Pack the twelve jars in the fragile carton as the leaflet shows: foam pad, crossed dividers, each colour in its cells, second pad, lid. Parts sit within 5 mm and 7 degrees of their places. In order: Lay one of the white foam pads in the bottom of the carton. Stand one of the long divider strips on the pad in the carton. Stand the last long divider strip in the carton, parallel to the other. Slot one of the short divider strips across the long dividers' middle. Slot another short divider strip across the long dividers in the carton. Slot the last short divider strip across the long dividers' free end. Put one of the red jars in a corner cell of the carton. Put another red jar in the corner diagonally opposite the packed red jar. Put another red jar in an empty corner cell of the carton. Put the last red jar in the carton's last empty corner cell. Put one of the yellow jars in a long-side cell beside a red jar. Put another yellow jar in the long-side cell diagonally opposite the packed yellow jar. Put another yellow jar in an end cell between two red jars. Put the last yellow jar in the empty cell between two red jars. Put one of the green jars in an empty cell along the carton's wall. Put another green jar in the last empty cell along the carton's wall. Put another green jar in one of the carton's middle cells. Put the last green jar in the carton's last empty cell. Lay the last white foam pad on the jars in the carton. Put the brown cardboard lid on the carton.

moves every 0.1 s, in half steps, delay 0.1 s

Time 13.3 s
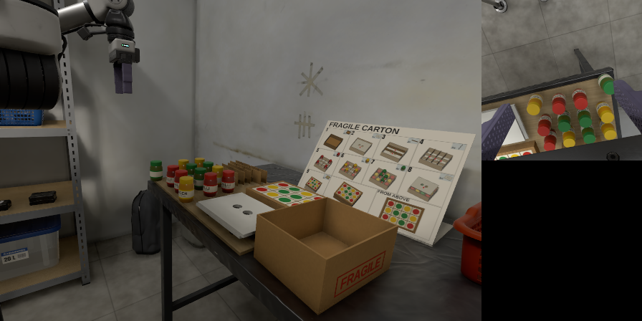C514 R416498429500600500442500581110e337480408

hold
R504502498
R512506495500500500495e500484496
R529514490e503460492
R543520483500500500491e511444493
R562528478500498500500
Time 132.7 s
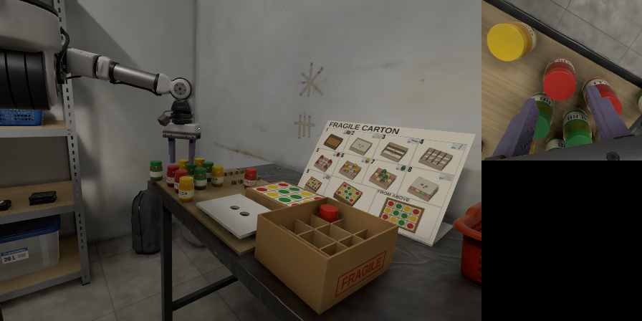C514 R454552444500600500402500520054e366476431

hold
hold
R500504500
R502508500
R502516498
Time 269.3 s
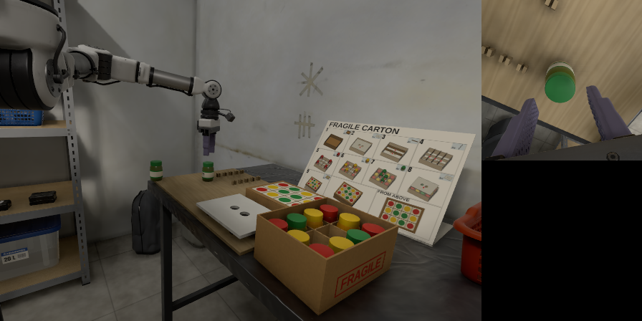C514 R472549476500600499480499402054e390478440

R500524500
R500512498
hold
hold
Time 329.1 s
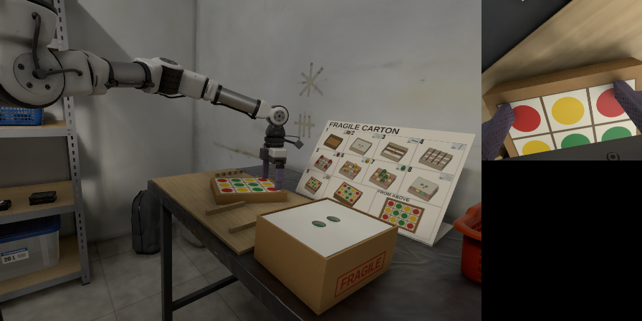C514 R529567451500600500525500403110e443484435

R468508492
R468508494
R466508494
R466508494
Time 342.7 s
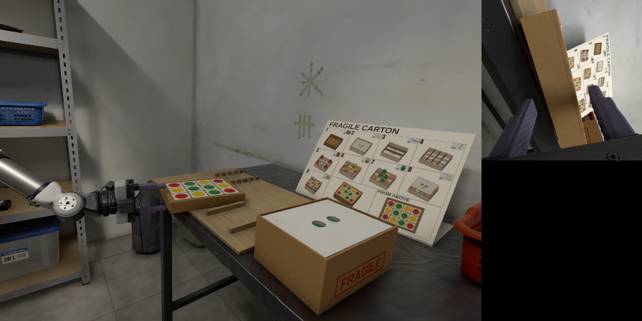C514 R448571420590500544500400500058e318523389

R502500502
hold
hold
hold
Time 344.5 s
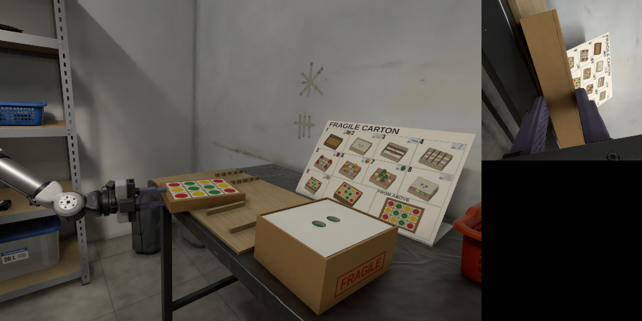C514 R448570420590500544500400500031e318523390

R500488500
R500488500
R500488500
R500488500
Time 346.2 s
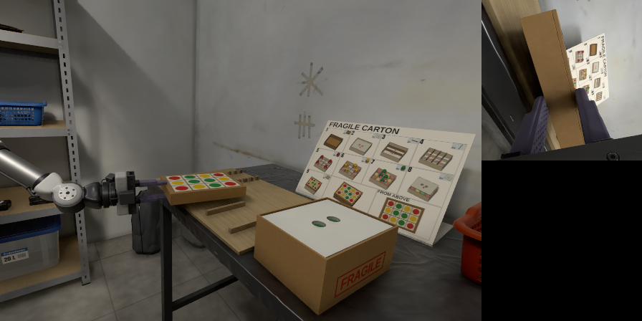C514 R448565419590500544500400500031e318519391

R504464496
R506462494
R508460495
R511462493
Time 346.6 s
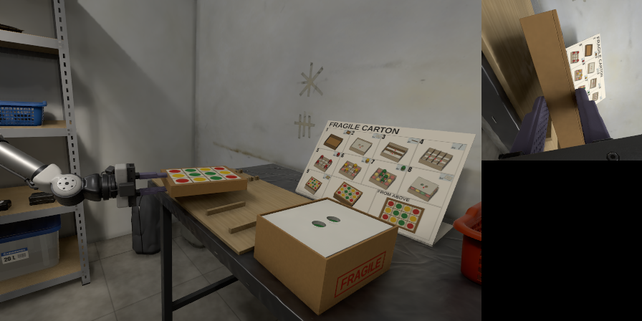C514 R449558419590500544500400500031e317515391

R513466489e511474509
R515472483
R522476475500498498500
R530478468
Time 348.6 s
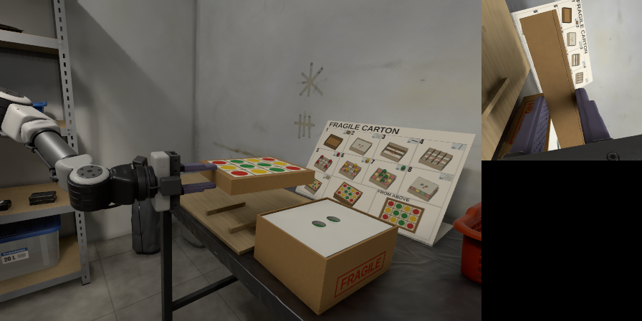C514 R489540378587500550500400500031e364512393

R548496449e568506475
R548498447498496502500
R550498447
R550498447498498502500
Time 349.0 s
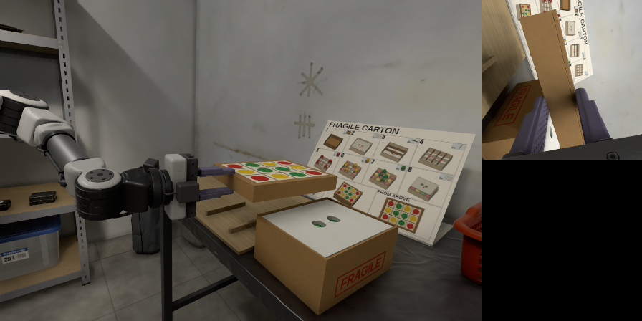C514 R498540368586502552502400501031e377514388

R550500449498498504500e563504464
R550500447
R550500447500498502500
R548500449498498502500
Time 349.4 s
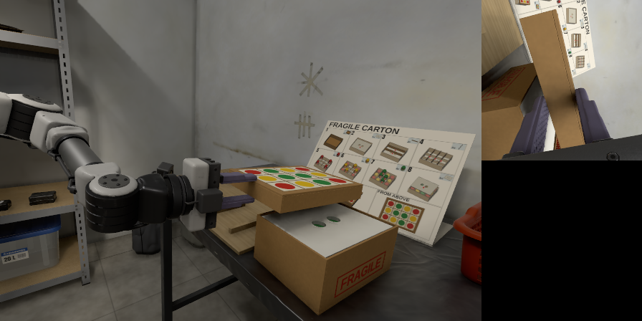C514 R509539358585505553504400503031e390516381

R543498455498498502500e553500460
R537498460498498502500
R528502468
R520506475
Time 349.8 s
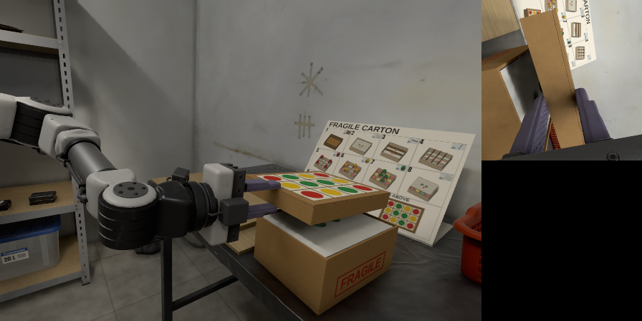C514 R517539349584506554505400504031e400516373

R513510483500500500500
R511510487
R509512491
R507512492500500500500
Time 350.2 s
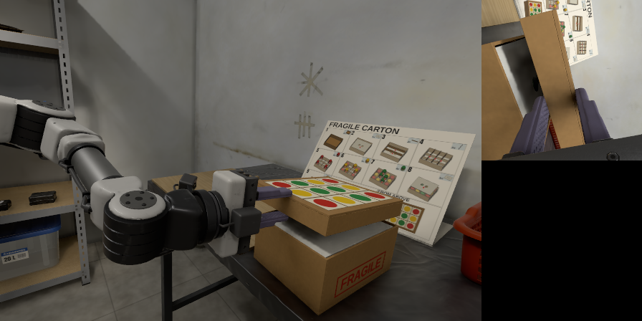C514 R521541345584507555506400504031e404518369

R505510492
R504508494
hold
hold
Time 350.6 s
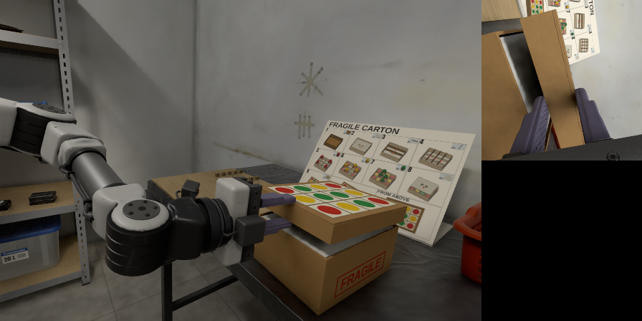C514 R522543343584507555506400504031e405519368

hold
R500502500
R500504500
hold
R500504500
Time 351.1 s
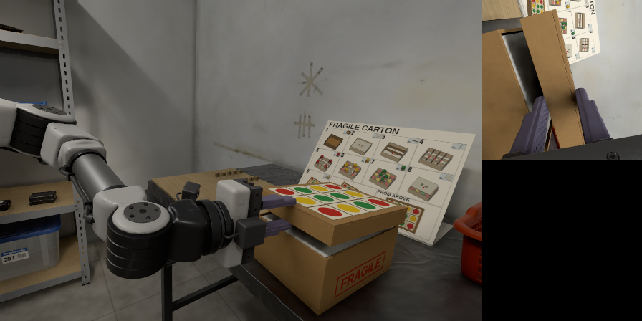C514 R522544343584507555506400504031e405519367

R500504500
hold
R502502500
hold
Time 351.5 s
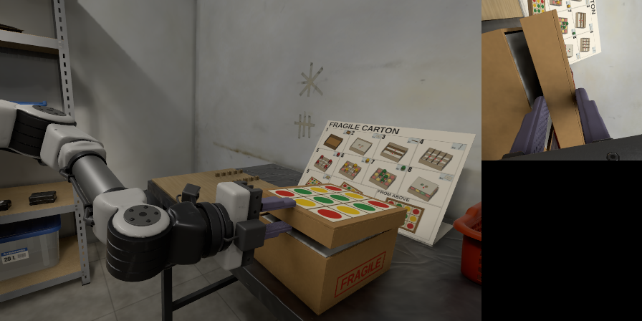C514 R522545343584507554506400504031e405520367

R500500500
hold
R500500500502498500500
R500500500
hold
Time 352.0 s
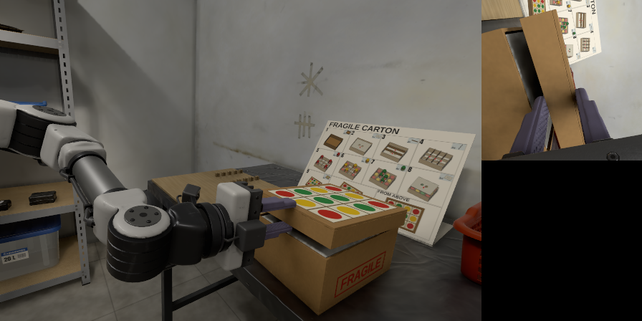C514 R522545343583507555506400504031e405520367

hold
hold
R500502500
R500504500
R500504500
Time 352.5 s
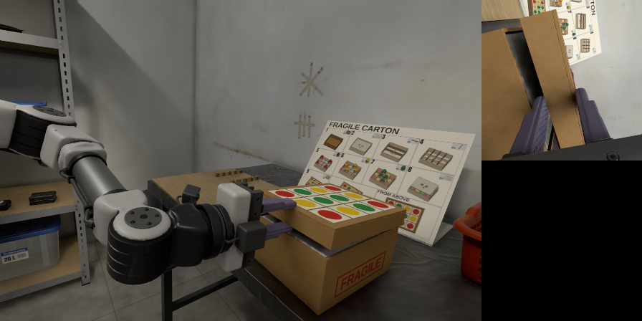C514 R522545343583507555506400504031e405520367

R500504500
R500504500
R500506500
hold
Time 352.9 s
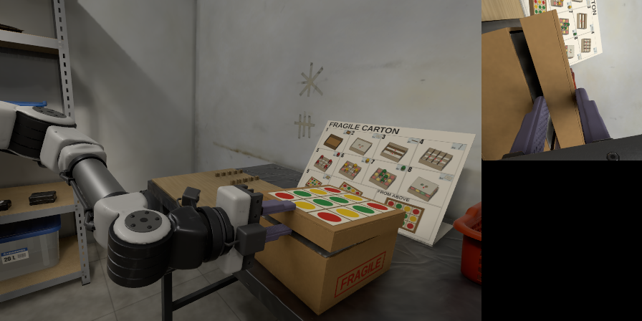C514 R522546343583507555506400504031e405521367

hold
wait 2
R498500500500502500500
hold
R498500500
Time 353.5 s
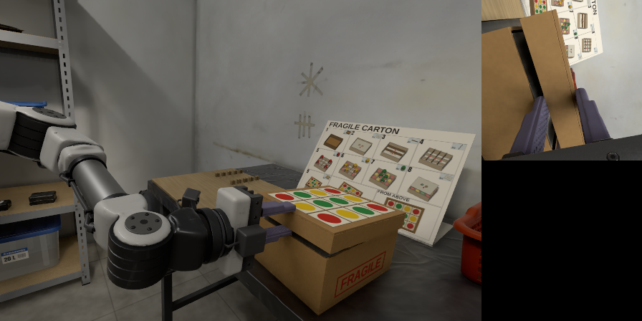C514 R522546343583507555506400504031e405521367

R498500498
hold
hold
R498500500
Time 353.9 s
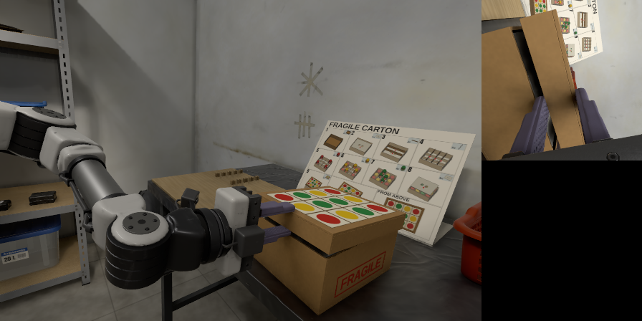C514 R522546343584507555506400504031e405521367

hold
R498502500
R496502500
R496504500500500498500
R496504500
R498504500502500498500e502496500
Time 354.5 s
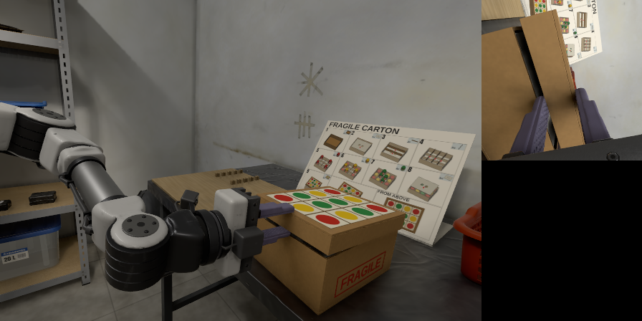C514 R522547343584506554505400503031e405521367

R498504500
R496504498
R496506498
R496506498500500498500
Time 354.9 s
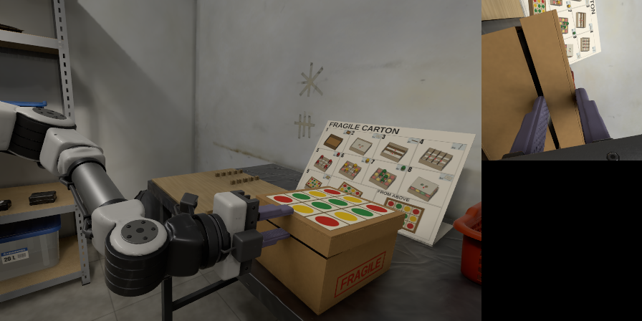C514 R522548343584505554504400503031e405521367

hold
R498504498
hold
hold
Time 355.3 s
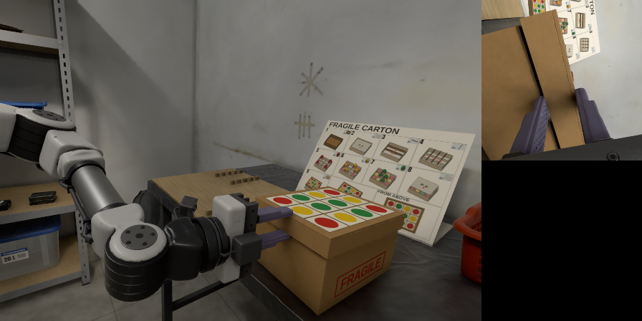C514 R521549343584503555503400502031e405522367

R498502500
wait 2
R498502498502500500500
hold
R498504498
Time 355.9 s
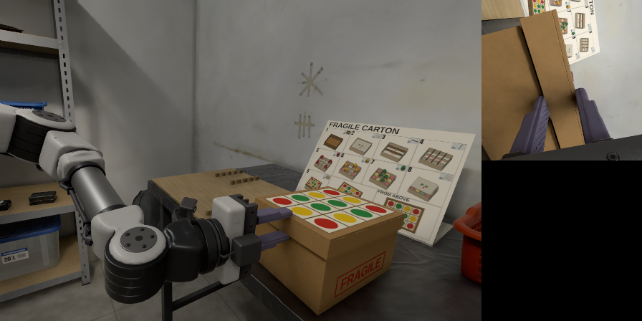C514 R521549343584503555502400501031e405522367

R498504500500500500500
R498506500
R500506498500500500500
R498504498502500500500
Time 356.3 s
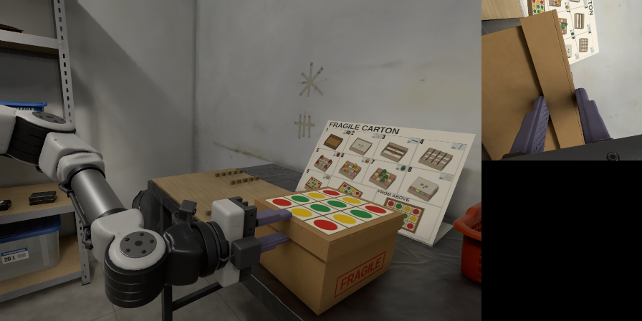C514 R521550343584502555502400501031e405523366

R498504498
R498504500
R498504498500500498500
R498506498
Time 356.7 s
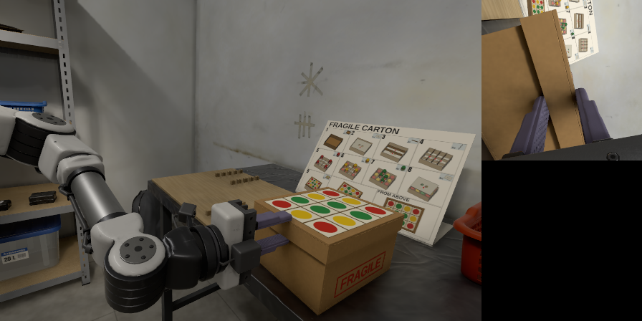C514 R521551343584501555501400500031e405523366

R498506498502500498500
hold
hold
hold
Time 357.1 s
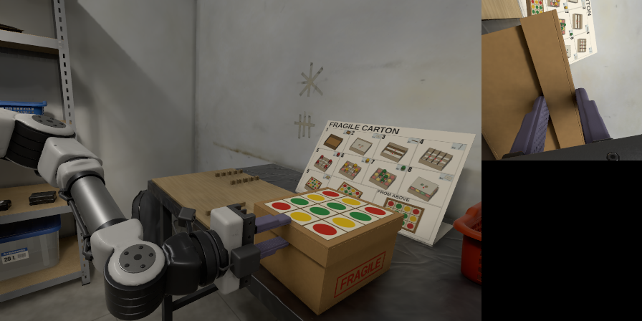C514 R521552343584499555499400499031e405524365

R498502500
R498504500
R498506500
R498508500
R500510500
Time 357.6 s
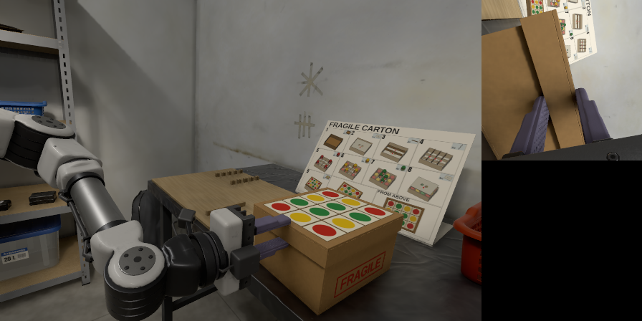C514 R521552343584498555499400499031e405525365

R500512500
R500510500
R500508500
R500508500
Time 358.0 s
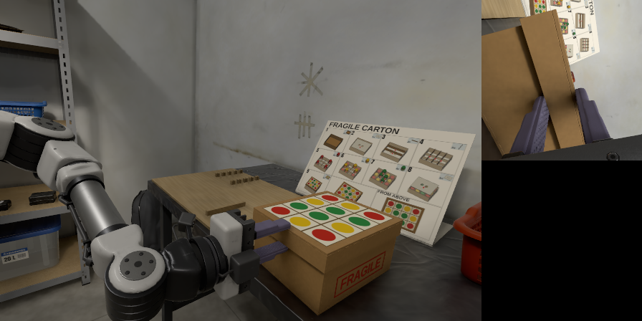C514 R521554343584499555500400499031e405526365

R500508500
R500508500
R500506500
R500504500
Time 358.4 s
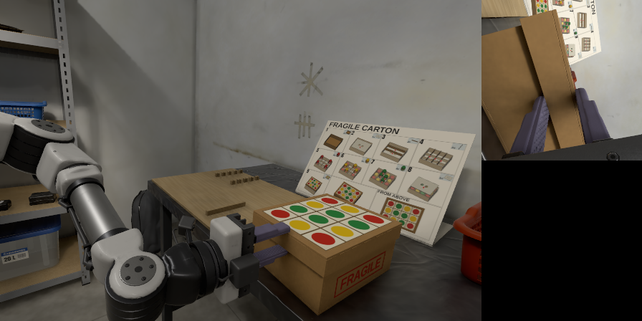C514 R521556343584500555500400499031e405526364

R502504500
hold
hold
hold
R500500500500500502519
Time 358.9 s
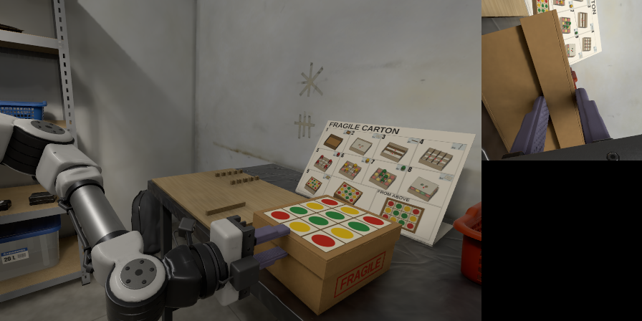C514 R521556343584499555500400499031e405527364

hold
hold
hold
hold
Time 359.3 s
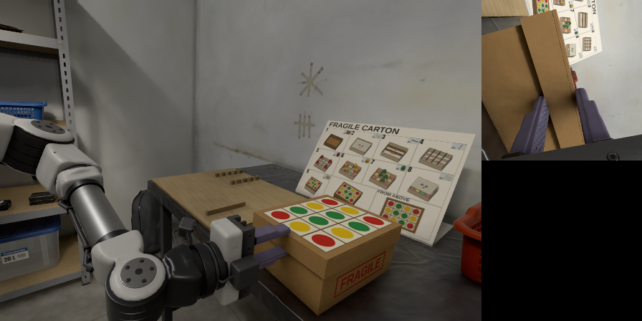C514 R521556343584500555500400499036e405527364

hold
hold
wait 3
R496500498
R490500493
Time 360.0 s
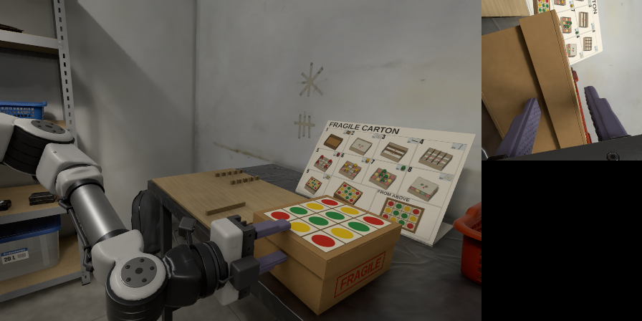C514 R521556343584500555501400499050e405527364

R485500491e498496504
R485498489498500500500
R489486491496500502500
R492476493493500508500
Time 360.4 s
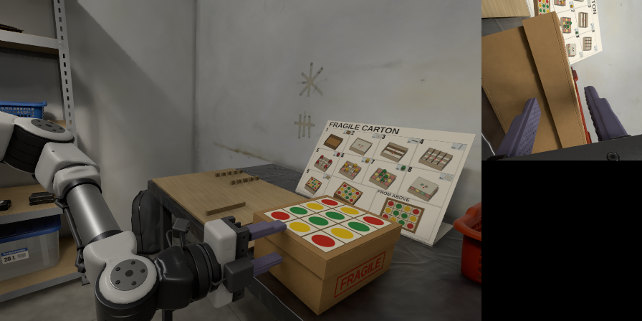C514 R519556341584500555501400500050e405526365

R496460500493500512500
R496452500491500513460
R498448500489500515460
R502456500489500517460e503464512
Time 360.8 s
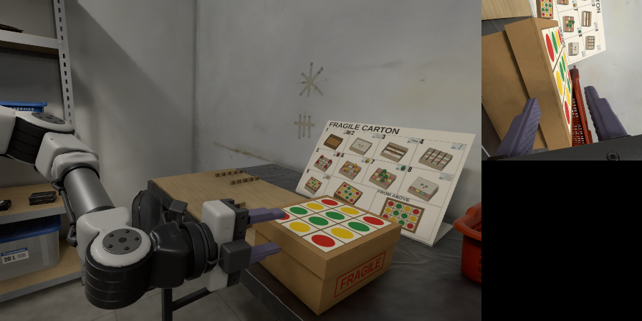C514 R518549341583509554507400505050e404523368

R512470505489500517500
R519484511489500517500
R525494516487500519462
R527498518487500519500
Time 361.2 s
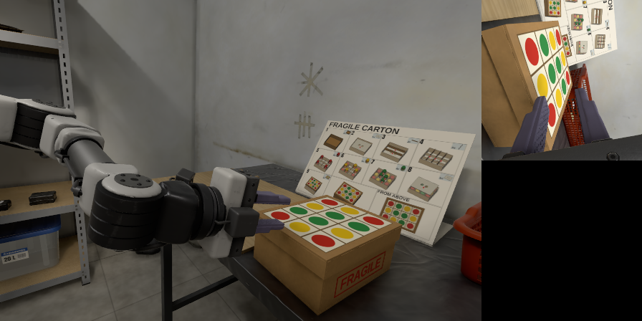C514 R519543341582523553519403513023e404517369

R529502518487500519500
R529504518489500519500
R527502518489500519500
R527502516487500519500
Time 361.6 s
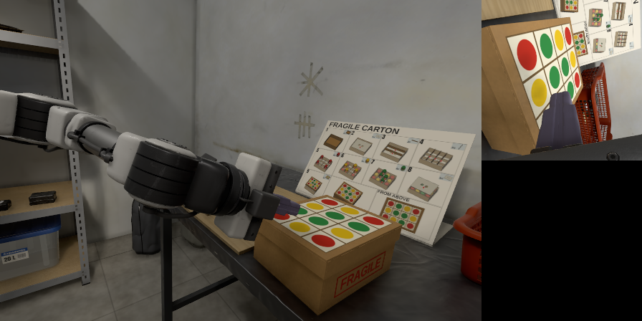C514 R525543345577538551532408521000e406514368

R527502514487500519500e517476487
R527502516487500519500
R527500518489500519500
R527502518487500521500
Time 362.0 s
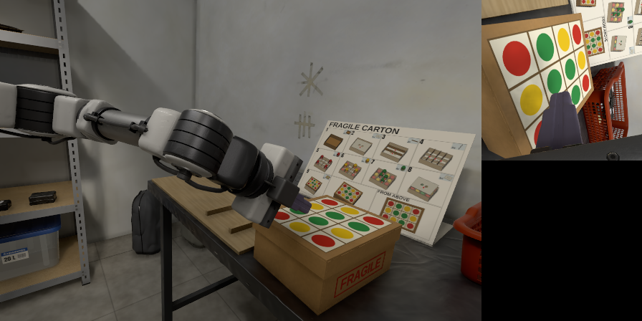C514 R531543348571552547544415529000e410509366

R527500518487500519500
R527500518489500519500
R523504516491500515500
R519506513493500512500
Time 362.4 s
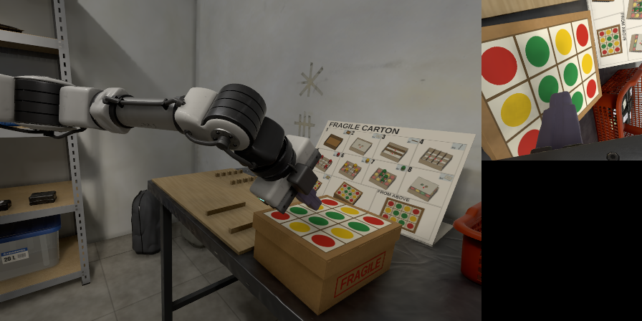C514 R536544352563566542555425536000e415506360

R515510511496500506500
R515510511
R515514509
R513516509
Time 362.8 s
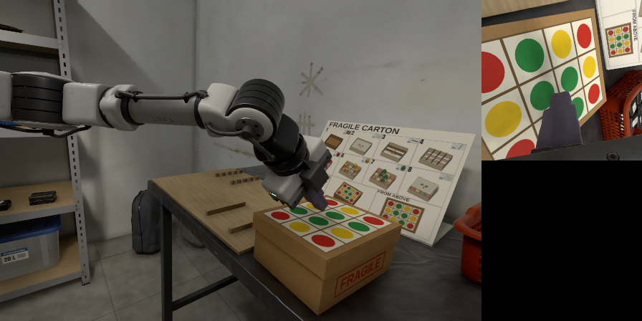C514 R540545355559570539559429539000e418506356

R512518507
R509516509
R506512506
R502506502
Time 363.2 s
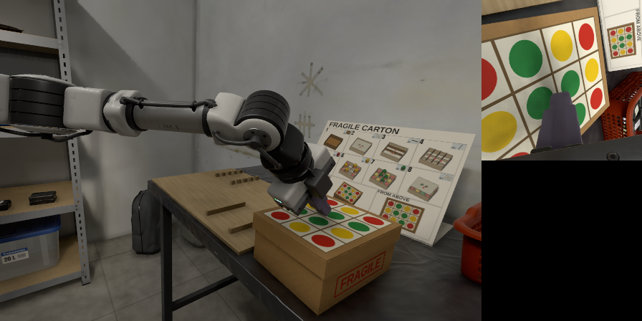C514 R542549356559570539559429539000e419507354

R500504500
R500504500
R500506500
R500506500
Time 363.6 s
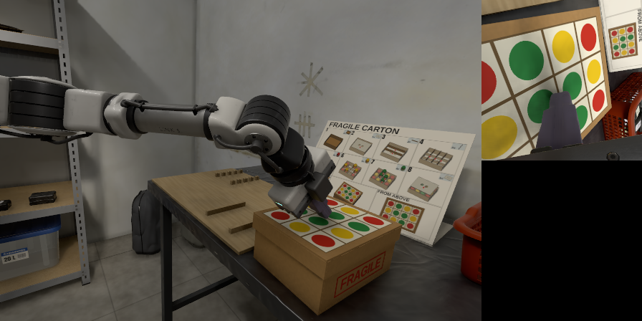C514 R542550357559570539559429539000e419507353

R500506498
R500506498
R500506498
R500506500
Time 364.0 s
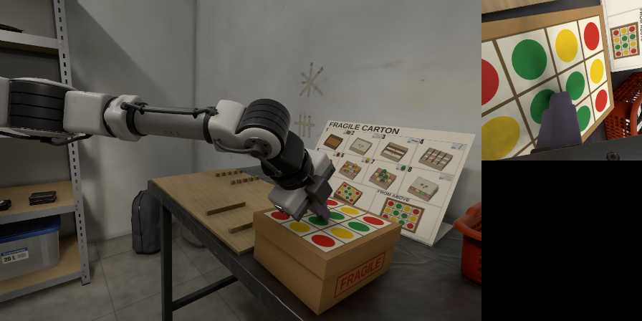C514 R542551356559570539558429539000e419508353

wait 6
R502508500
hold
R500510500
R500512500
hold
hold
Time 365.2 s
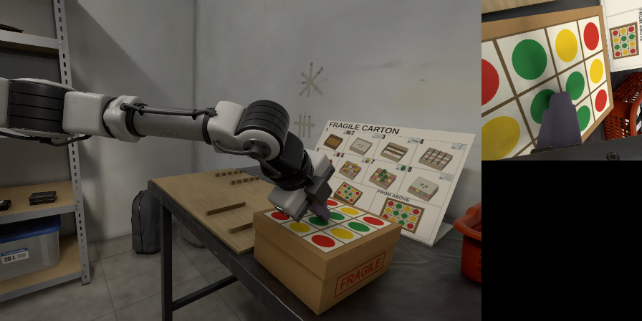C514 R542551356560570540558428539000e419508353

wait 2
R502506500
R500500500
R500494500e502488500
R500488500
R498482498
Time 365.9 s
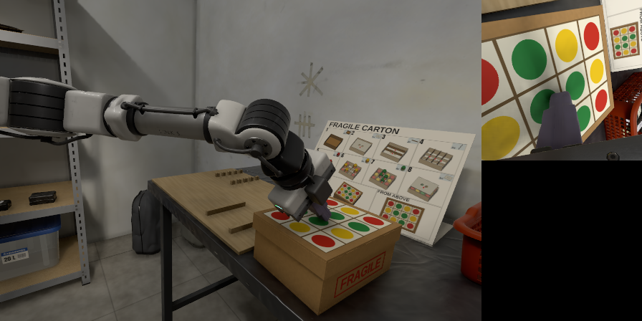C514 R542551356559570539559429539000e419508353

R492484497
R486476495
R478466495
R473456490
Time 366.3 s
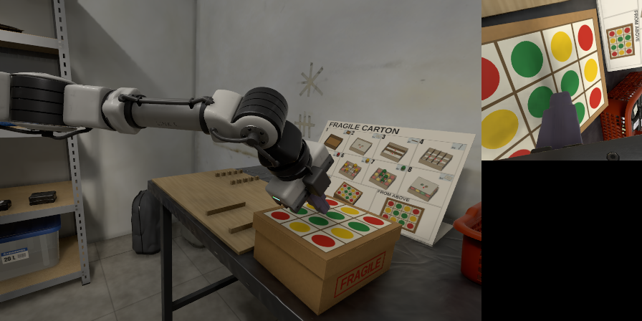C514 R540546356559570539558429539000e418506355

R466454492500500502540
R459456491500500502540
R448460492500500500540e469480544
R438466492500500500540
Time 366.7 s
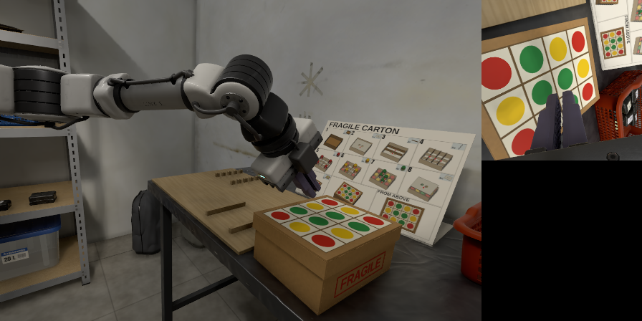C514 R533537354559570539559429539012e414503361

R432470491500500500540
R428472491498500502540
R428474491500500502540
R428472491500500502540
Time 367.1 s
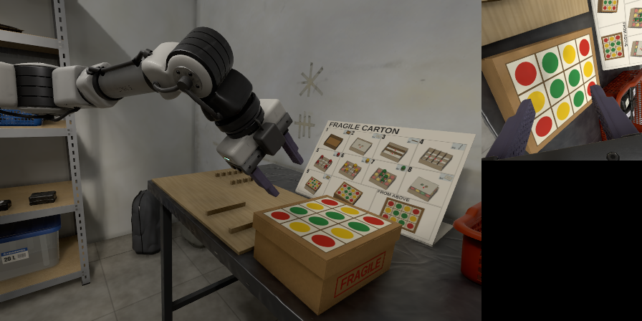C514 R519531352559570539559429539069e406500371

R433470489500500500533e464486534
R438474492
R450480493
R464486494
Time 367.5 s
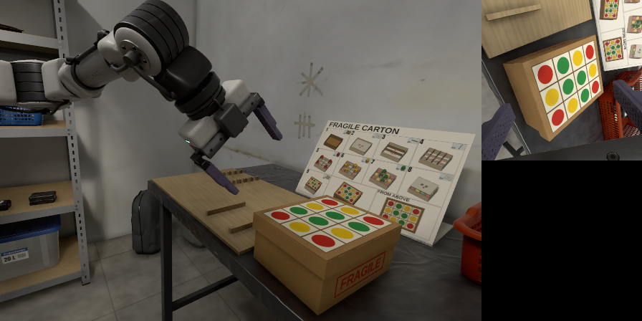C514 R506525350560570539558429539109e399498378

R478492495
hold
R498500500
hold
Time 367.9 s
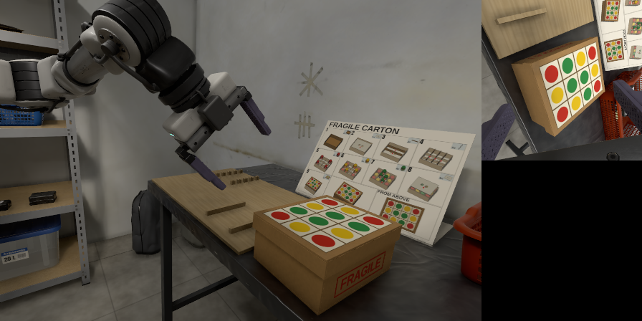C514 R502524349559570539559429539109e396498380

hold
hold
hold
hold
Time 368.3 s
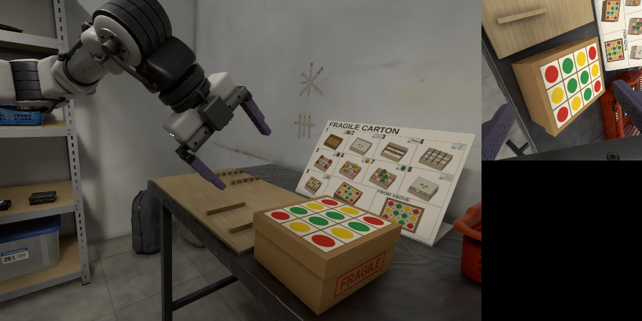C514 R502524349559570539559429539109e396498380

hold
hold
hold
hold
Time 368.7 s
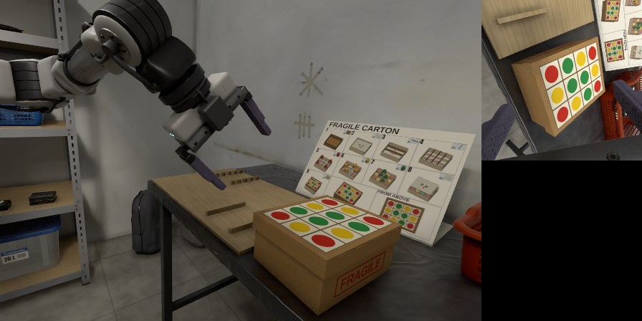C514 R502524349559570539559429539109e396498380

done
